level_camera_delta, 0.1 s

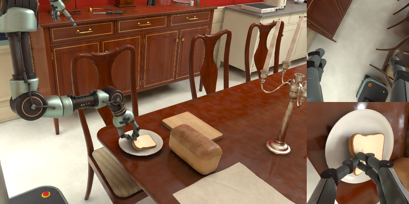R -53 766 1104, 35 92 17, 83 -39 40, 0, tips 0 -7 147, 12 6 148, -12 5 148. L -494 447 1787, 19 90 39, 86 4 -51, 126, tips 0 75 145, 12 -74 147, -12 -74 147. Camera 1584, 2 47 88, 100 -5 0

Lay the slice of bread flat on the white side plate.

R494517497498500504501t500506498i500495499m500495498 L500500500500500500500
